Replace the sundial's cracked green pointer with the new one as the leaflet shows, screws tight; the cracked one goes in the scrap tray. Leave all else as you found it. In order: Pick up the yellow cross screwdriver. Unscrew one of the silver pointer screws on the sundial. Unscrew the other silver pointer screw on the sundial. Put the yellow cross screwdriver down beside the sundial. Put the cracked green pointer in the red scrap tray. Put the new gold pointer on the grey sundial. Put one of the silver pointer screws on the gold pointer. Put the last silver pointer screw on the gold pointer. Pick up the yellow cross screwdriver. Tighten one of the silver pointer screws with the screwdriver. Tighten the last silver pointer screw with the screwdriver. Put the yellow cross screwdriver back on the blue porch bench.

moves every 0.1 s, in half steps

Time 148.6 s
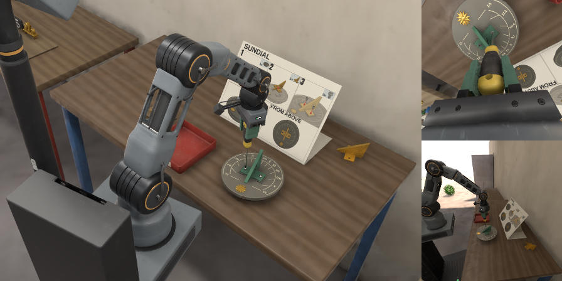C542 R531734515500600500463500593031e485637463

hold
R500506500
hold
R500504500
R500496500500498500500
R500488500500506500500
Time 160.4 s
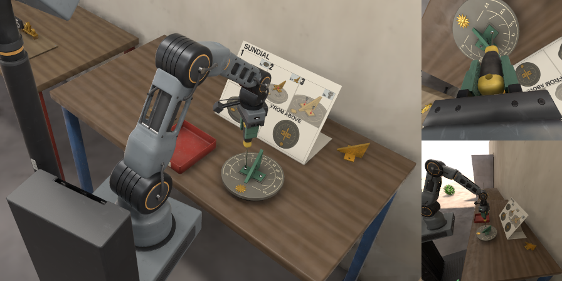C542 R531733515500600500461500592031e485636462

R501504497500428500500
R502504499500470500500
hold
hold
R502494499
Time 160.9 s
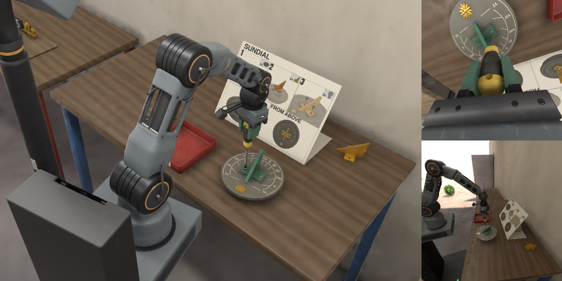C542 R531733515500600500442500582031e485636462

R501484497500508500500
R501480497500548500500
R500484500500594500500
R501486502500618500500
R502484499500622500500
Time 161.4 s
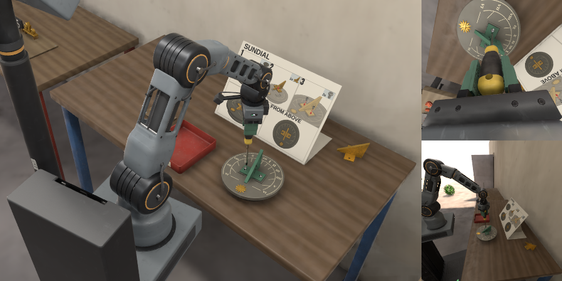C542 R532729515500600500505500600031e484635461

R503480498500622500500
R505478497500622500500
R508474495500622500500
R510474494498622501500
R515476490498622501500
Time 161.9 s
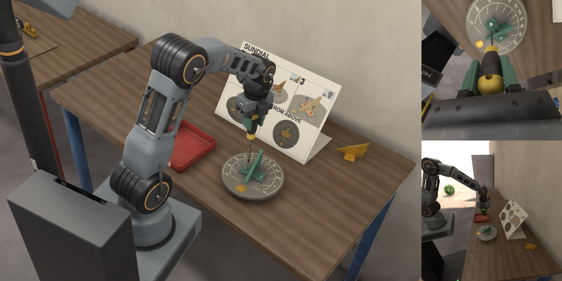C542 R533724514500600500586500551031e483634459

R521480489500622500500
R526484485500622500500
R525488484500622500500
R524496485500622500500
R522500486500622500500
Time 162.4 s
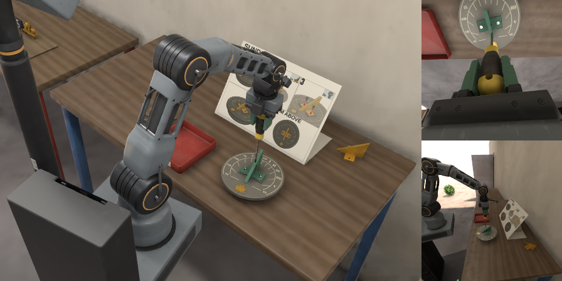C542 R540720510500600500578500437031e484634457

R519506488500624500500
R517512489500624500500
R513520491500622500500
R510524494500622500500
R506526494500622500500
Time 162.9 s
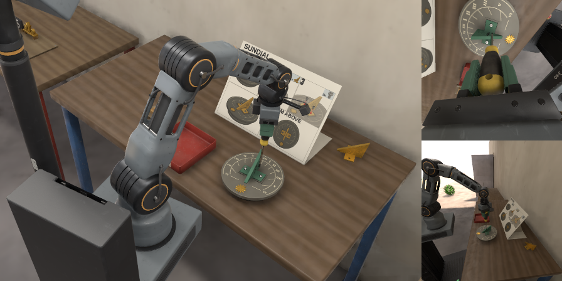C542 R544725508500600500479500402031e487635458

R504526495500622500500
R502524496500622500500
R503522498500622500500
R502518499500622500500
R500514500500624500500
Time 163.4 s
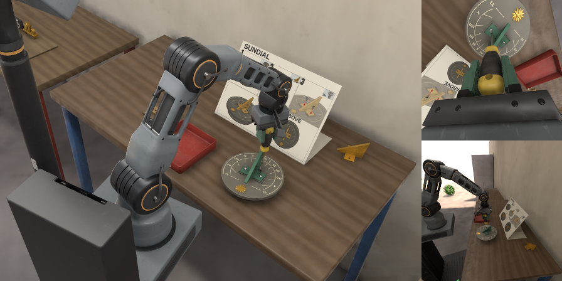C542 R544731507500600500403500474031e490637459

R500510500500624500500
R500506500500614500500
R500504500500572500500
R500500500500528500500
hold
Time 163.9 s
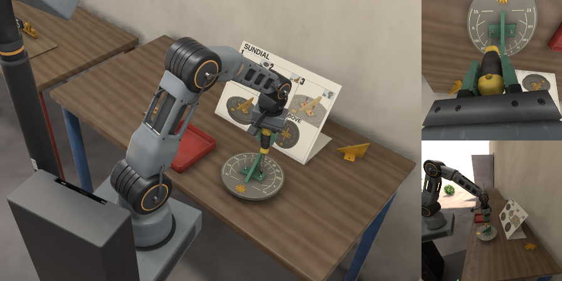C542 R544732507500600500408500539031e490637460

hold
R498504501500500500500
R498510501
R497516499
R500518500500494500500
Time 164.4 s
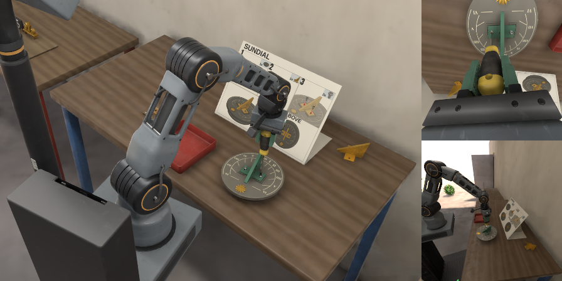C542 R544734507500600500408500539031e491638460

R502512499500454500500
R502506499500408500500
R503506501500384500500
R503506501500380500500
R503506501500380500500
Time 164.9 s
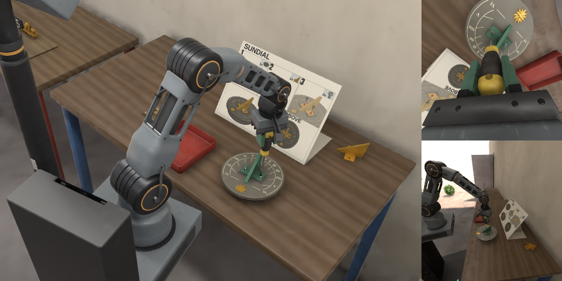C542 R545734507501600500410501456031e491638461

R504506502500378500500
R502506503498378501500
R502506503498378501500
R499504503500380500500
R499504503500380500500
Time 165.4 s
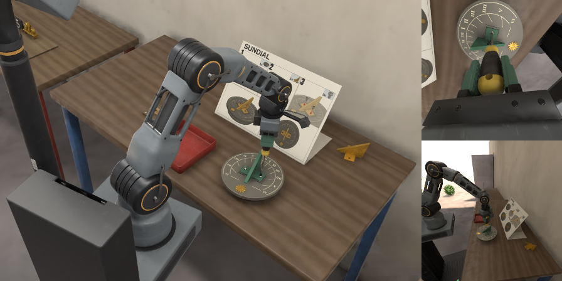C542 R545735508501600501496501400031e492639461

R499504503498380501500
R500504504498378501500
R498504504498378501500
R497504502500380500500
R496504500500380500500
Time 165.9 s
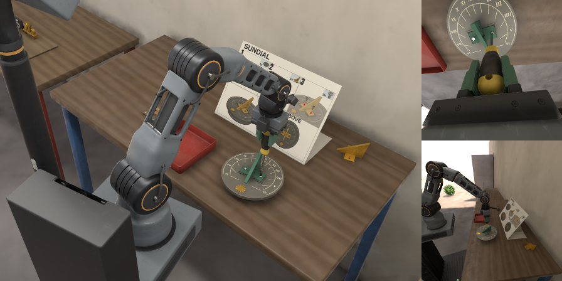C542 R545735509500600500586500449031e492639462

R497504499498380501500
R497504499498378501500
R497504499498378501500
R496504498500380500500
R498504497500380500500
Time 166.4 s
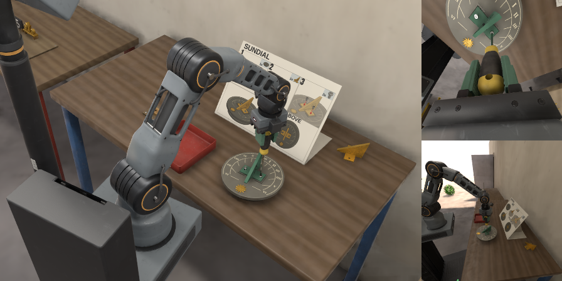C542 R544735509500600500586500552031e491638461

R498504497500380500500
R498504497499380498500
R498504497499380498500
R498504497499378498500
R500504496500378500500
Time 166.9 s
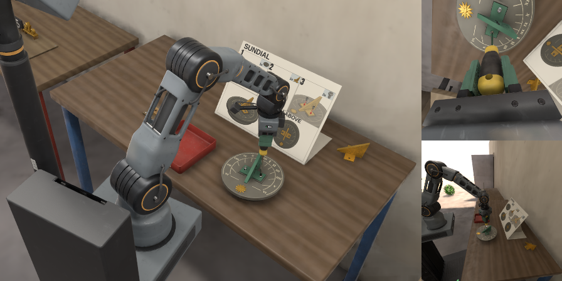C542 R544735508500600500495500600031e491638461

R501504494500388500500
R501496497500428500500
R500490500500478500500
R499488503500542500500
R499492503500594500500
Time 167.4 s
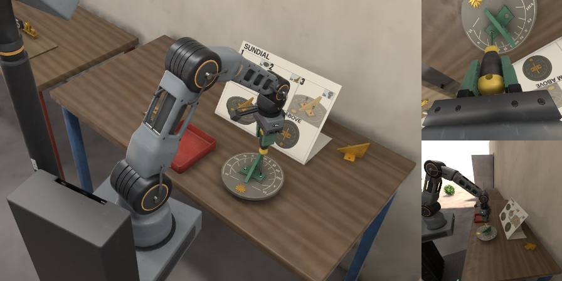C542 R543733508500600500475500597031e490638460

R502498503500618500500
R502500503498620501500
R499500503498622501500
R499500503500622500500
R501500502500622500500
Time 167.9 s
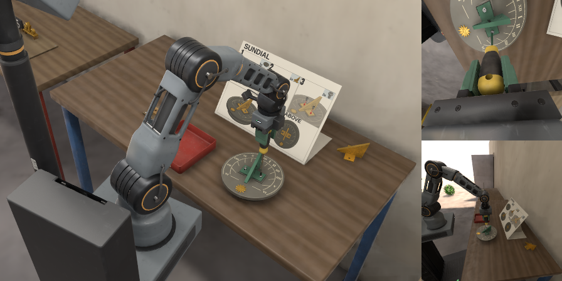C542 R544733509500600500574500567031e490638461

R504500502500622500500
R504500502500622500500
R503498501500622500500
R502498499500622500500
R503500498500622500500
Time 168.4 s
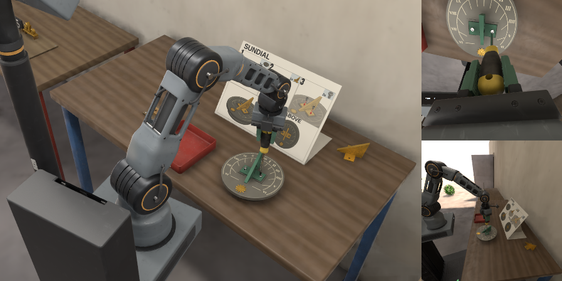C542 R545733509500600500594500465031e491638461

R503500498500622500500
R503500498500622500500
R503500498500624500500
R502500496500622500500
R501500497500622500500
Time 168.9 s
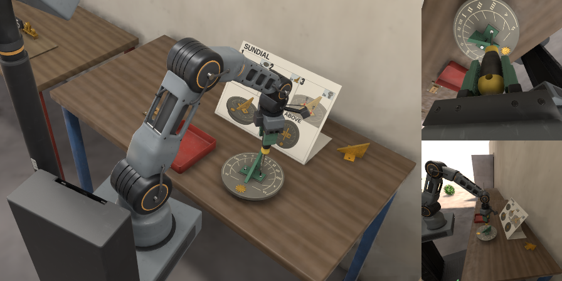C542 R545733508500600500511500401031e491638461

R501498497500622500500
R499498498500622500500
R498498497500622500500
R498500497500624500500
R498500497500616500500
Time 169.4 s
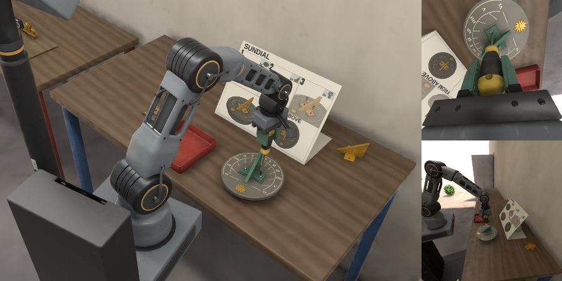C542 R545733507500600500423500437031e491638460

R499500498500574500500
hold
R500500500500504500500
hold
hold
R498508501
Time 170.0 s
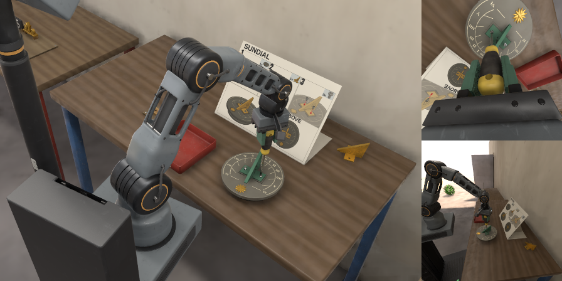C542 R545733507500600500406500465031e491638460

R498516501500492500500
R501512502500452500500
R503506501500408500500
R503504501500382500500
R501504502500378500500
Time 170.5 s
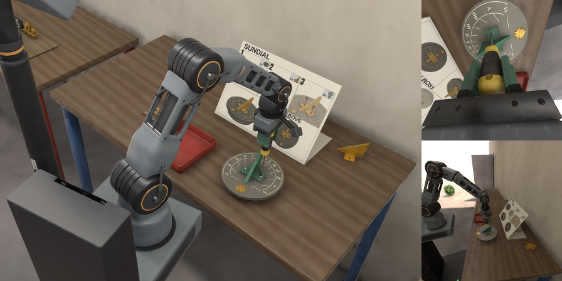C542 R545735507500600500447500415031e492638461

R501504502500376500500
R499504503500376500500
R499504503500376500500
R499504503498376501500
R499504503498376501500
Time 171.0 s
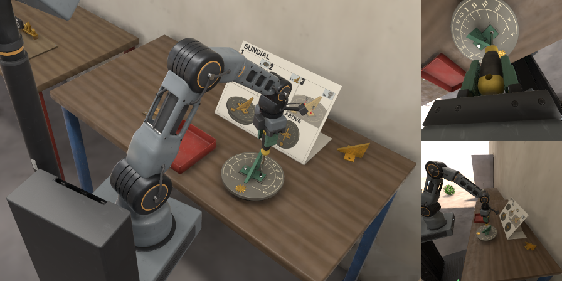C542 R545735508500600500552500414031e492639461

R497504502498378501500
R497504502500378500500
R497504499500376500500
R497504499498376501500
R497504499498376501500
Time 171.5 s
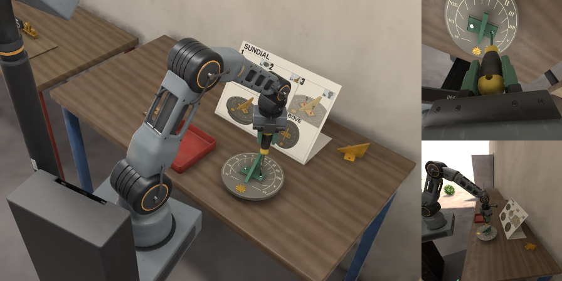C542 R545734509500600500600500507031e491638461

R496504498500376500500
R496504498500376500500
R496504498500376500500
R498504497497376499500
R500504496500376500500
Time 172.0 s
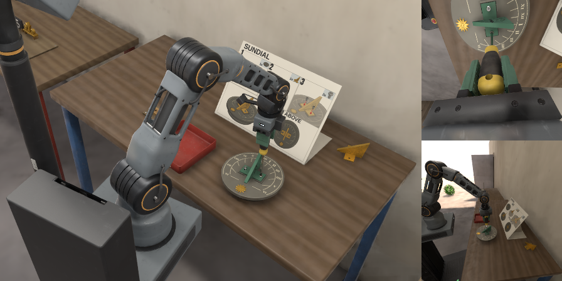C542 R544734508500600500539500592031e491638461

R501504494500378500500
R500504496500378500500
R501504497499384498500
R501496497499424498500
R502490499500478500500
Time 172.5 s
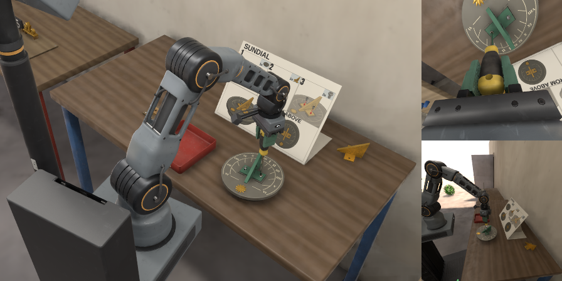C542 R544734508500600500455500589031e491638461

R502488499500544500500
R501492502500592500500
R499498503500616500500
R500500504498622501500
R499500503498622501500
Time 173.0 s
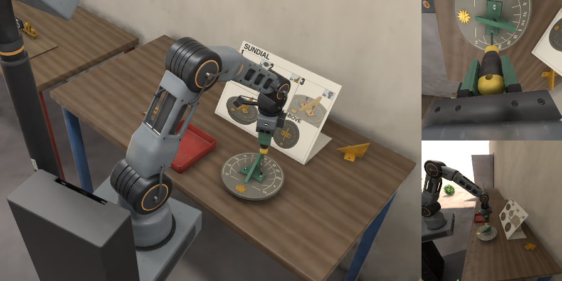C542 R544733508500600500539500592031e490638460

R502500503500622500500
R501500502500622500500
R503500501500622500500
R503498501500622500500
R503498501500622500500
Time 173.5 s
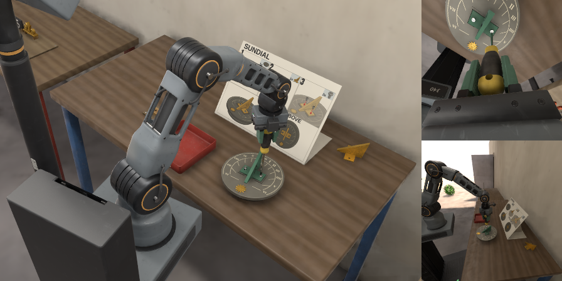C542 R545733508500600500598500518031e491638461

R503498501500622500500
R503500501500622500500
R502500499500622500500
R503500498500624500500
R502500496500622500500
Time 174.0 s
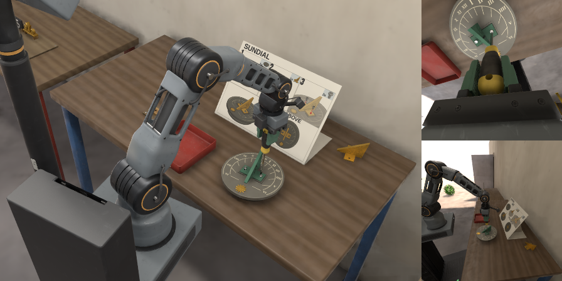C542 R545733508500600500552500414031e491638461

R502500496501622502500
R501498497500622500500
R501498497500622500500
R499498498500622500500
R498500497500622500500
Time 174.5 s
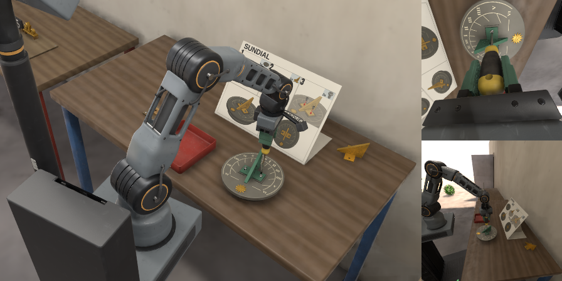C542 R545733507500600500447500415031e491638460

R496500498500622500500
R497502499500614500500
R497508499500574500500
R497514499500522500500
R500512500500456500500
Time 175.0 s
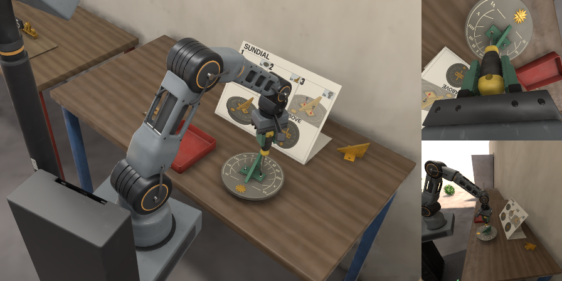C542 R545734507500600500408500460031e491638461

R500506500500406500500
R501504502500382500500
R501504502500378500500
R501504502500376500500
R501504502500376500500
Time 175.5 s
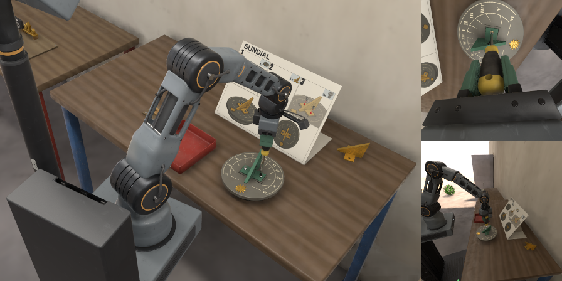C542 R545734507500600501488501401031e491638461

R500504504498376501500
R500504504498376501500
R498504504500374500500
R497504502500376500500
R497504502500376500500
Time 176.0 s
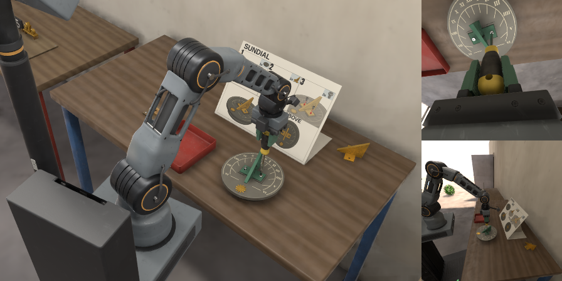C542 R545734508500600500583500444031e491638461

R497504502498376501500
R497504499498376501500
R497504499500376500500
R496504498500376500500
R496504498498376501500
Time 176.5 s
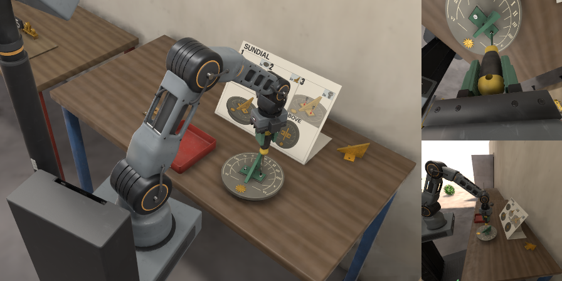C542 R544734509500600500587499549031e491638461

R498504497498376501500
R498504497498376501500
R500504496500376500500
R500504496500376500500
R500504496500376500500
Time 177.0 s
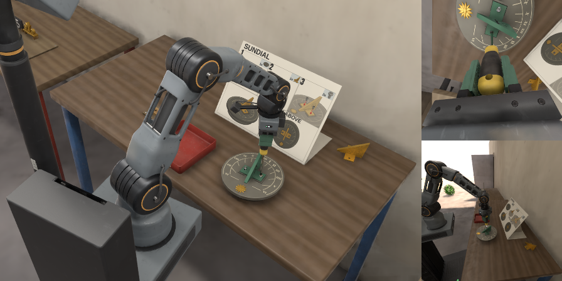C542 R544734508500600501496499600031e491638461

R501506497499384498500
R499506498499424498500
R500506500500468500500
hold
hold
R502496499
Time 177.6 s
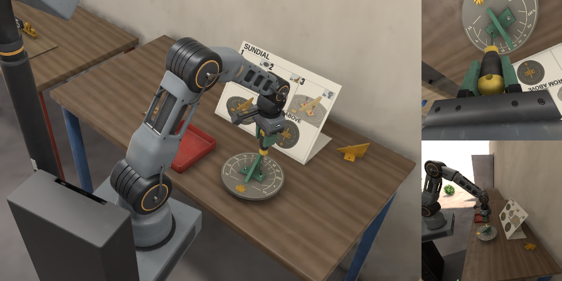C542 R544734508500600500454500589031e491638461

R502488499500508500500
R502488499500548500500
R501494502500592500500
R499498503500618500500
R499498503498622501500
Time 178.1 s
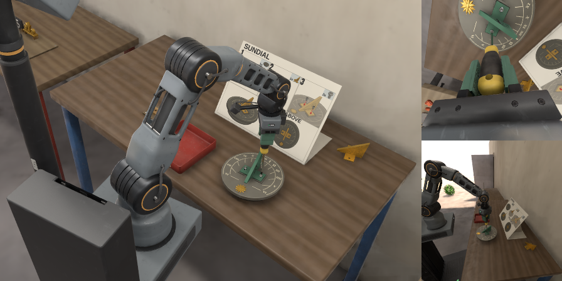C542 R544733508500600500507500600031e490638460

R501498502500622500500
R503500501500622500500
R503500501500622500500
R501500502500622500500
R501500502500622500500
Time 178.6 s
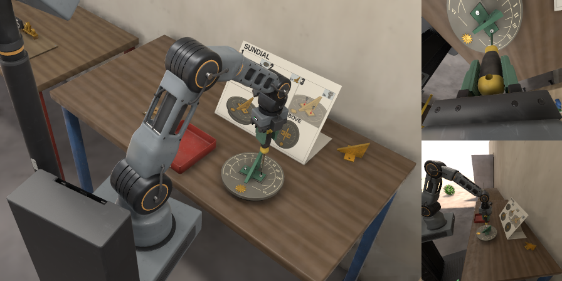C542 R544733508500600500592500540031e490638461

R503500501500622500500
R504500500501622502500
R502500499501622502500
R502500499500622500500
R502498499500622500500
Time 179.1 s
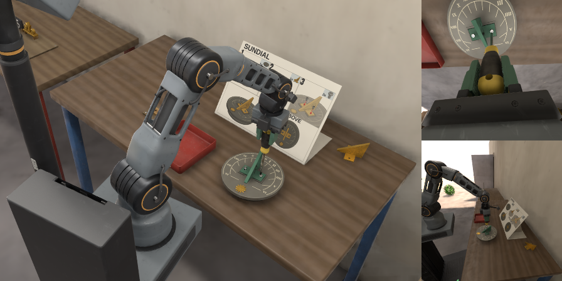C542 R545733508500600500577500436031e491638461

R502498499500622500500
R501500497500622500500
R499500498500624500500
R499500498500624500500
R499498498500622500500
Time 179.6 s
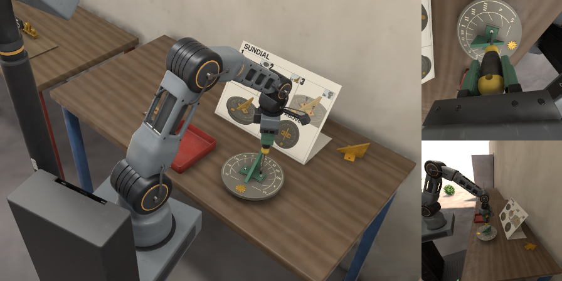C542 R545733508500600500478500403031e491638460

R499500498500622500500
R499500498500622500500
R497502499500614500500
R497508499500574500500
R499514498500520500500
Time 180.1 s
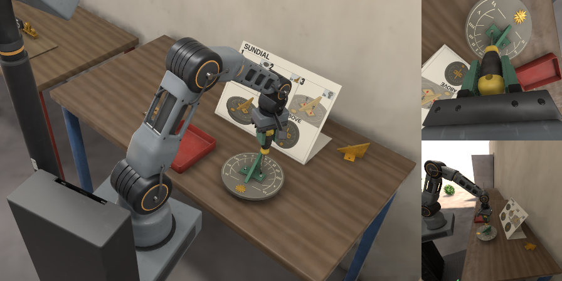C542 R545733507500600500407500463031e491638461

R500512500500456500500
R501504502501406502500
R501504502500382500500
R501504502501376502500
R499504503500376500500
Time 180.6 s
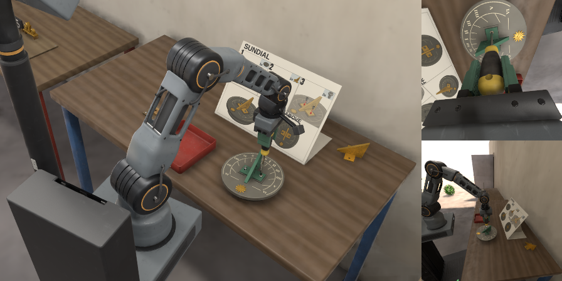C542 R545734507500600500447500415031e491638461

R499504503500376500500
R499504503498376501500
R499504503499376503500
R498504501499376503500
R497504499500376500500
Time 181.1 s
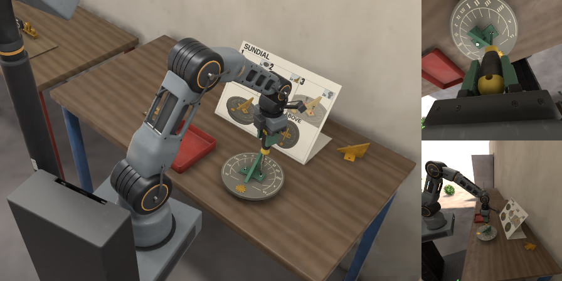C542 R545734508500600500560500420031e491638461

R496504500500376500500
R496504500498376501500
R497504499498376501500
R497504499498374501500
R496504498498376501500
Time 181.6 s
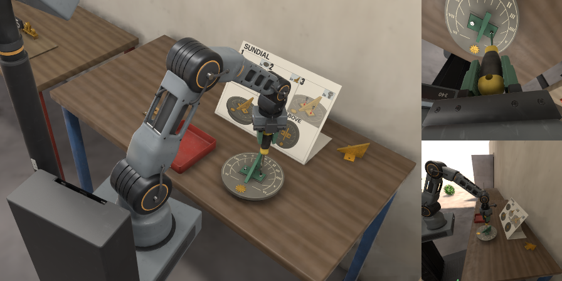C542 R545734508500600501598500518031e491638461

R497504499497376499500
R498504497498376501500
R498504497498374501500
R500504496500376500500
R498504497499376498500
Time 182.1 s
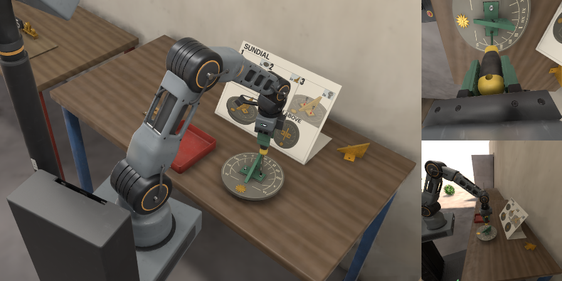C542 R544734508500600501529500596031e491638461

R501504497499376498500
R501502497499384498500
R501496497500424500500
R501490497500476500500
R500488500500542500500
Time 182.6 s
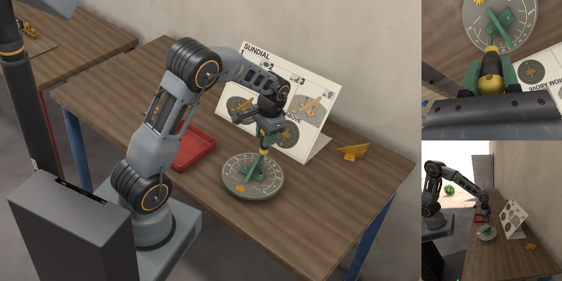C542 R544733508500600500455500589031e490638460

R502492503500592500500
R500498504500618500500
R501500502498622501500
R501500502498622501500
R501500502500622500500
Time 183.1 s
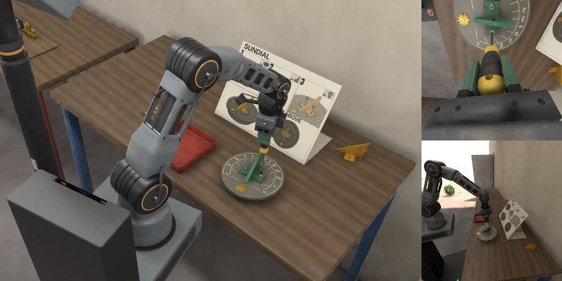C542 R544732508500600500548500587031e490638461

R501500502500622500500
R500498500500622500500
R502498499500622500500
R503500501500622500500
R503500501500622500500
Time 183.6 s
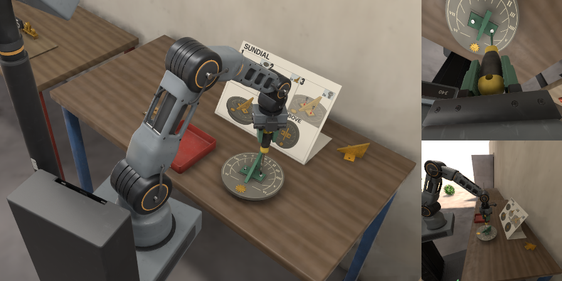C542 R545732508500600500600500497031e491638461

R502500499500622500500
R502500499500622500500
R502500499500622500500
R502500499500624500500
R501498497500622500500
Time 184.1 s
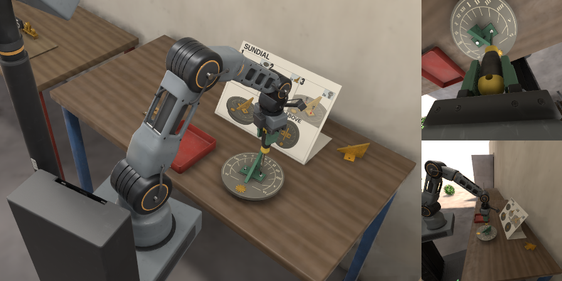C542 R545733508500600500542500409031e491638461

R501498497501622502500
R501498497501622502500
R499500498500624500500
R499500498499622498500
R497500499500622500500
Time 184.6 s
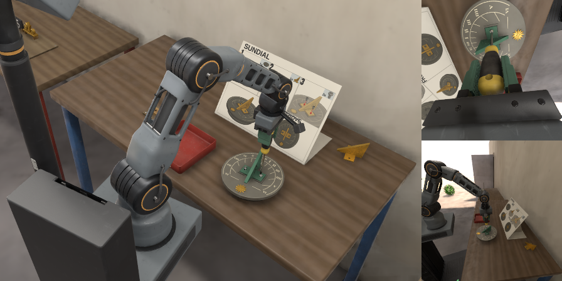C542 R545732507500600500438500421031e491638460

R499500498500614500500
R499500498500574500500
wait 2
R500498500500500500500
hold
R500500500
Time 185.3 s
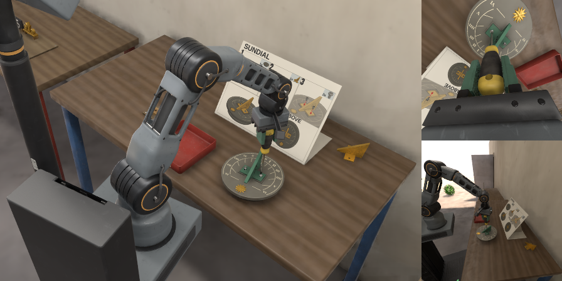C542 R545732507500600500406500465031e490638460

R500508500
R500516500500492500500
R503512501500452500500
R503506501500408500500
R503504501500382500500
